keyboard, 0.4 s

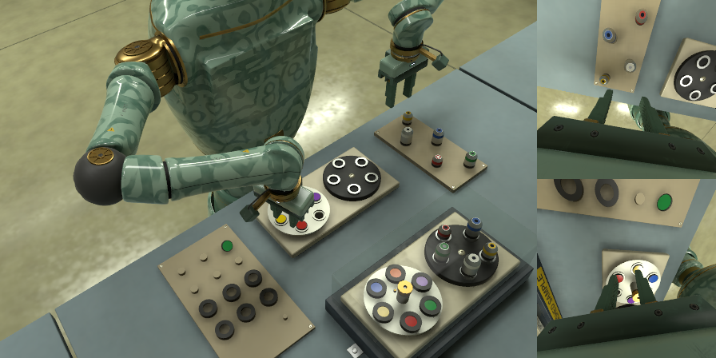R -33 822 634, -1 98 19, -82 -12 56, 30. L 248 779 944, 0 100 0, -81 0 -59, 47. Camera 1764, -6 74 67, 100 8 0

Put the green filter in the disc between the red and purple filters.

R> a22 f3 s10 i7 q12 z4
